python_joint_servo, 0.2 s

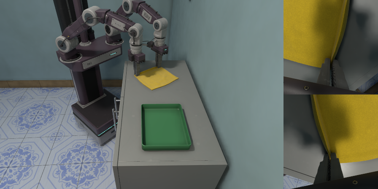R joints -24 44 65 0 71 -56, 494 5 815, 0 0 -100, 98 -18 0, 4. L joints -2 41 70 0 68 -99, 523 173 816, 1 0 -100, -98 18 -1, 7. Torso joints 480. Camera 1194 -671 1421, -55 56 -62, 72 70 0
right.servo_j([-0.418, 0.776, 1.128, 0.000, 1.233, -0.969])
right.gripper.move(0.004)
left.servo_j([-0.031, 0.723, 1.225, 0.000, 1.182, -1.722])
left.gripper.move(0.007)
torso.move(0.480)

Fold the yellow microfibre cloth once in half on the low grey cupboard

right.servo_j([-0.418, 0.783, 1.124, -0.001, 1.238, -0.968])
right.gripper.move(0.000)
left.servo_j([-0.030, 0.731, 1.224, -0.001, 1.183, -1.722])
left.gripper.move(0.006)
